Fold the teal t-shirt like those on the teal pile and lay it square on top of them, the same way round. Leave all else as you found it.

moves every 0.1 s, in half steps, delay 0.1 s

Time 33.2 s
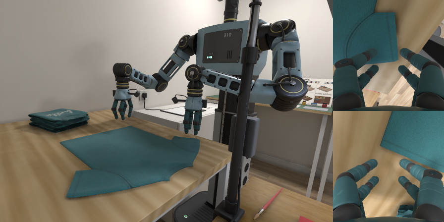C512 R448554469500600500464500407038t519473631i519527631m481527631r481473631e489515532 L528555427501600500532499595038t519527631i519473631m481473631r481527631e596512396

R535516470499538501500 L485514495500486503500
R534514471499536501500 L486512497500486503500
R531514474499534501500 L487512495500488500500
R528512477500530500500 L489510497500490500500
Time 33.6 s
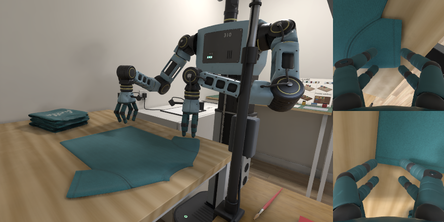C512 R454557464500600500443500418038t519473631i519527631m481527631r481473631e494519528 L524557426500600500523500597038t519527631i519473631m481473631r481527631e594513397

R525510480499524499500 L490508498500490500500
R516506488500516500500 L493506498
R510502493
R504500499500504500500
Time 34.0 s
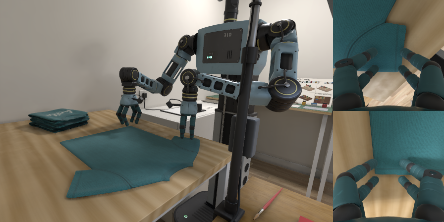C512 R458558461500600500433500426038t519473631i519527631m481527631r481473631e496520525 L523559426500600500518500598038t519527631i519473631m481473631r481527631e593513398

hold
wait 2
R503498500
R503502500 L503502500
R503510500 L503510500
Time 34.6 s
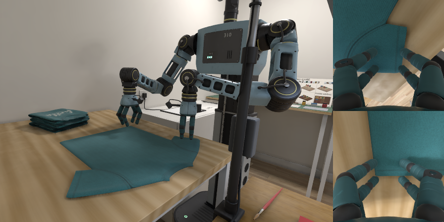C512 R458558461500600500432500427038t519473631i519527631m481527631r481473631e496520525 L522559426500600500518500598038t519527631i519473631m481473631r481527631e593513398

R503516500 L503516500
R501520501 L503520500
R501522501 L501520501
R501520501 L501518501
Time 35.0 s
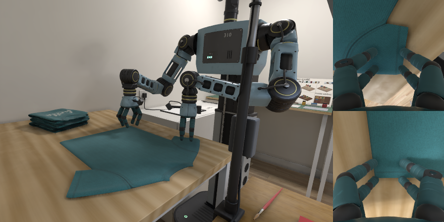C512 R458561461500600500432500427038t519473631i519527631m481527631r481473631e496521525 L522561426500600500518500598038t519527631i519473631m481473631r481527631e594514399

R503516500 L501516501
R503512500 L503512500
R503508500 L503508500
R503508500 L503508500
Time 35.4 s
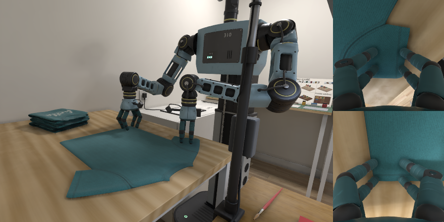C512 R458563461500600500432500427038t519473631i519527631m481527631r481473631e497521526 L522563426500600500518500598038t519527631i519473631m481473631r481527631e594514399

L503506500
hold
R503506500 L501504499
R503504500
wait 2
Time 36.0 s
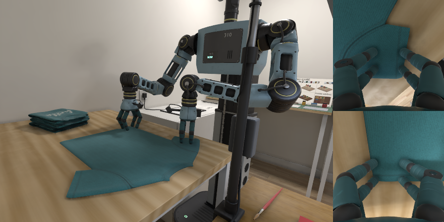C512 R458564461500600500432500427038t519473631i519527631m481527631r481473631e497521526 L522564426500600500518500598038t519527631i519473631m481473631r481527631e594514399

Rt500505500i500496500m500496500r500505500 Lt500495500i500505500m500505500r500496500
hold
Rt500505500i500496500m500496500 L503502500t500495500r500496500
Rt500505500i500496500m500496500r500505500 Lt500495500i500505500m500505500r500496500
Rt500505500i500496500m500496500 Lt500495500i500505500r500496500
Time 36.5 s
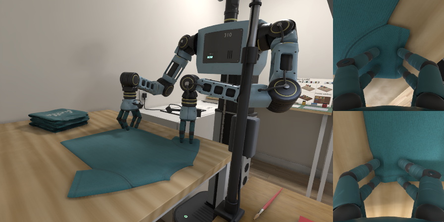C512 R458564461500600500432500426029t519479631i519524631m481524631r481478631e497521525 L523564426500600500518500598028t519522631i519477631m481477631r481524631e594514399

Rt500505500i500496500m500496500r500504500 L501504501t500495500i500505500m500504500r500496500
Rt500505500i500496500m500496500r500504500 Lt500495500i500505500m500504500r500496500
Rt500505500i500496500m500496500r500504500 Lt500495500i500505500m500504500r500496500
Rt500505500i500496500m500496500r500504500 Lt500495500i500505500m500504500r500496500
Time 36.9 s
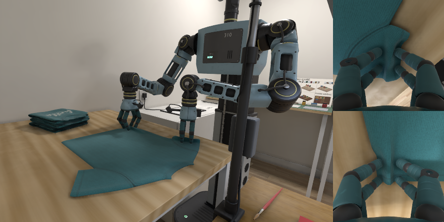C512 R458564461500600500432500426020t519484631i519520631m481520631r481482631e497521525 L523564426500600500518500598019t519517631i519482631m481481631r481520631e594514399

Rt500505500i500501500m500502500r500504500 Lt500495500i500505500m500504500r500501500
Rt500505500r500504500 Lt500496500i500505500m500504500
R501506501t500505500r500504500 L501502499t500496500i500505500m500504500
Rt500505500m500502501r500499500 Lt500496500i500505500m500499500
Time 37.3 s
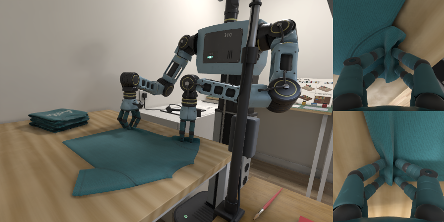C512 R458564461500600500432500426013t519490631i519519630m481520630r481486631e497521525 L523564426500600500518500598008t519511631i519486631m481485631r481519630e594514399

Rt500505500i500502501m500502501 L501504499t500496500i500505500r500502501
R500504500t500505500 Lt500495500i500505500
Rt500505500 Lt500495500i500506500
Rt500505500 Lt500499500i500504500
